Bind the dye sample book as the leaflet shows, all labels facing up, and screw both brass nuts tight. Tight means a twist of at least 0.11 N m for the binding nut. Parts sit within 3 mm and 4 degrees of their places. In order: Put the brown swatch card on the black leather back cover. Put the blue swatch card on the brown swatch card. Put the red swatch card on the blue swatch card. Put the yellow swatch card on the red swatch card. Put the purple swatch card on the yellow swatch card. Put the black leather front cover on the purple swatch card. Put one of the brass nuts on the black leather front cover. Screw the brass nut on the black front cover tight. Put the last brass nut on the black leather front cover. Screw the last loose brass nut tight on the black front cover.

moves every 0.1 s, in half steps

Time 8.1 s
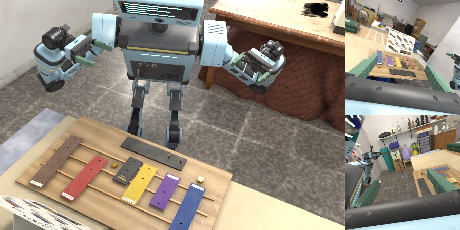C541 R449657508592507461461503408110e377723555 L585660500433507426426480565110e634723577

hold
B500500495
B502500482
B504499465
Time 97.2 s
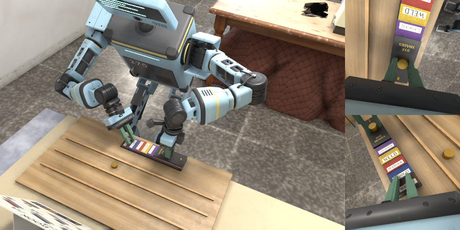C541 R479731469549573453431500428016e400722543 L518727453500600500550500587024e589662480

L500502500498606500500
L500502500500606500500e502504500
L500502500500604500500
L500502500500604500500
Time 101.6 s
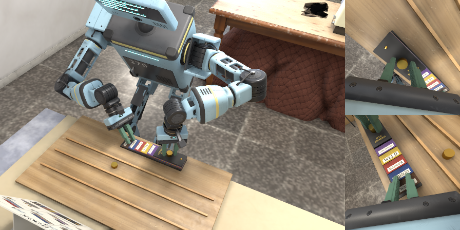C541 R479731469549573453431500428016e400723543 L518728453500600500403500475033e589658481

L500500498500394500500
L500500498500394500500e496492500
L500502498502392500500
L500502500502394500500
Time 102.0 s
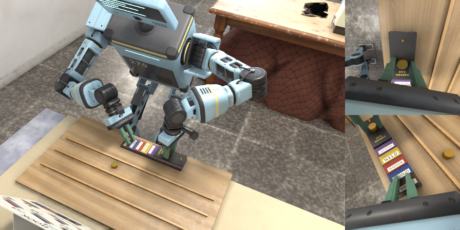C541 R479731469549573453431500428016e400722543 L518727453500600500450500414033e588657481

L500502500500410500500e500492502
L500500500500428500500
L500500498500452500500
L500502498500472500500
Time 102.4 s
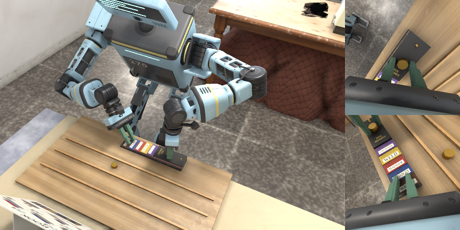C541 R479731469549573453431500428016e400722543 L518727453500600500502500400033e588656481

L500502500500488500500
hold
L500500498
L500500498500500500467
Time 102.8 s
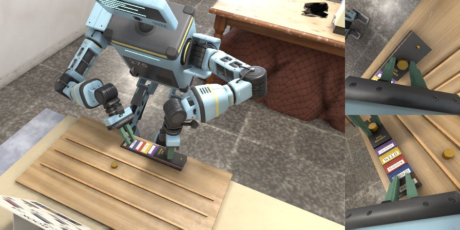C541 R479731469549573453431500428016e400722543 L518728453500600500507500400033e588656481

hold
hold
hold
L500500500500508500500
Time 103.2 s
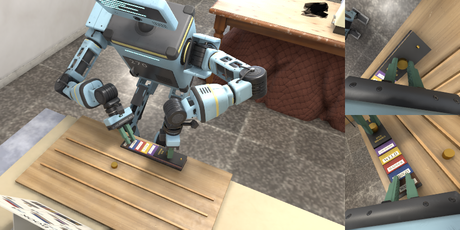C541 R479731469549573453431500428016e400722543 L518728453500600500508500400024e588656481

L500500500500546500500
L500500498500584500500e500500500
L498500498500602500500
L500500498500608500500
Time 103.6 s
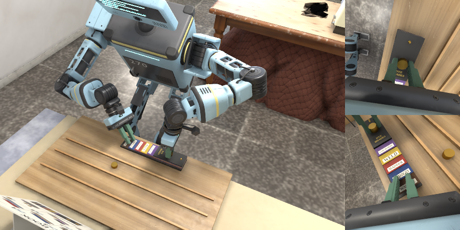C541 R479731469549573453431500428016e400722543 L518728453500600500467500406024e588657481

L500500500500608500500
L500500500500608500500e502504500
L500500500500608500500
L500500500500608500500
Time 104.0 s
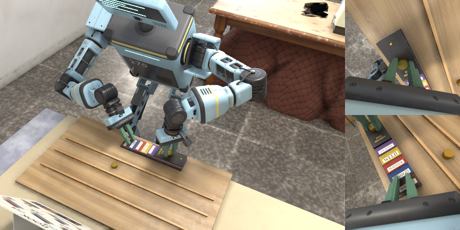C541 R479731469549573453431500428016e400722543 L518728453500600500405500468024e589658481

L500500500498608500500e500502500
L500500500498608500500
L500502500500608500500
L500502498500608500500
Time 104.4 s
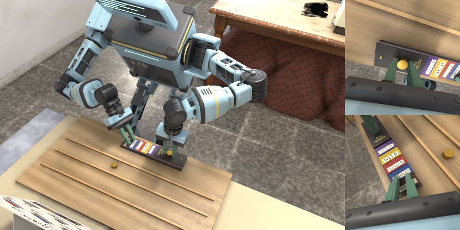C541 R479731469549573453431500428016e400723543 L518728453500600500411500545024e589660481

L500500498500608500500e500500500
L500500498500606500500
L500502498498606500500
L500502498498608500500
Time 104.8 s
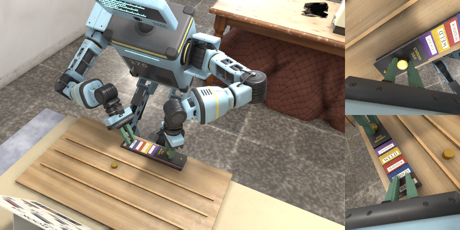C541 R479731469549573453431500428016e400723543 L518728453500600500469500595024e589661480

L500500498498610500500e500500500
L500500498498608500500
L500502498498608500500
L500502498498608500500
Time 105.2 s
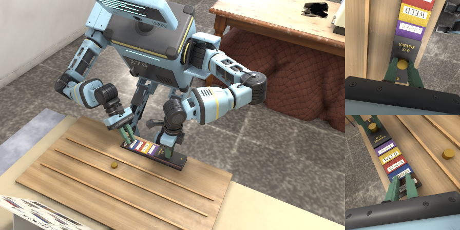C541 R479731469549573453431500428016e400722543 L518728453500600500548499588024e589662480

L500500498498608500500e500502500
L500500498500608500500
L500502498500608502500
L500502498500606502500e500504500
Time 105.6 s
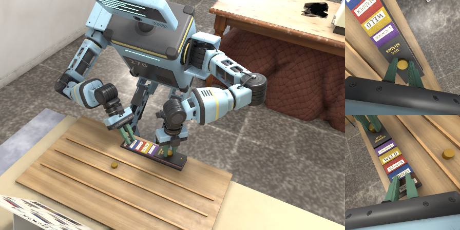C541 R479731469549573453431500428016e400722543 L518728453501600500593499537024e590663480

L500500498498606500500
L500500498498608500500
L500500498500608500500e502504500
L500502498500604500500
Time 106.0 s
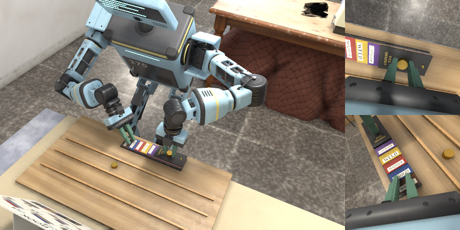C541 R479731469549573453431500428016e400722543 L518728453500600500587500450024e590664480

L500502498500590500500
L500500498500572500500e502498502
L500500500500548500500
L500500500500528500500
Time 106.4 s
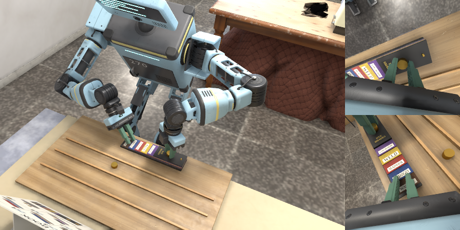C541 R479731469549573453431500428016e400722543 L518728453500600500549500413024e590664480

L500500500500512500500
hold
hold
L500500498500500500515
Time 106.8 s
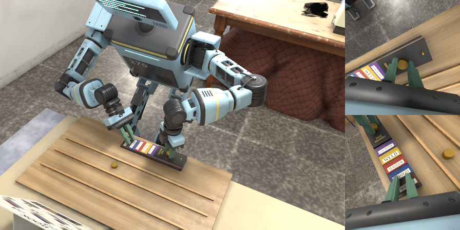C541 R479731469549573453431500428016e400722543 L518728453500600500544500410024e590664480

L500500498500500500509
hold
hold
L500502500500476500500
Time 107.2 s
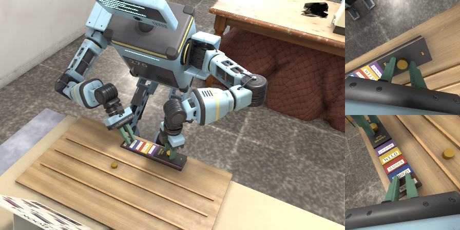C541 R479731469549573453431500428016e400722543 L518728453500600500546500411033e590664480

L500502500500434500500
L500502500500404500500e502494502
L500500500500394500500
L498500498502392500500
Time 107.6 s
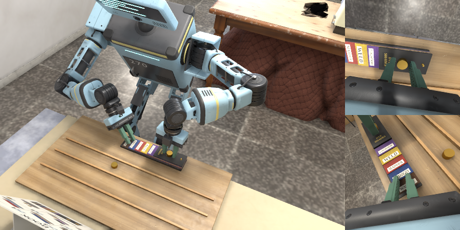C541 R479731469549573453431500428016e400722543 L518728453500600499588499452033e590664480

L500502498502392500500e498496500
L500502500500392500500
L500500500500392500500
L500500498500392502500e500490502
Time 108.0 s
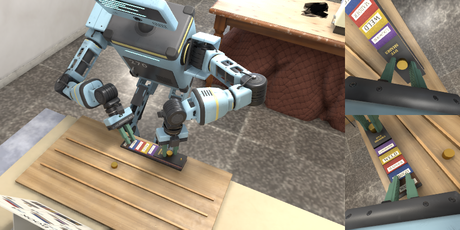C541 R479731469549573453431500428016e400723543 L518728453501600500595499530033e590663480

L500500498500394502500
L498500500500394500500
L500502500502392500500
L500502498502392500500e498496500
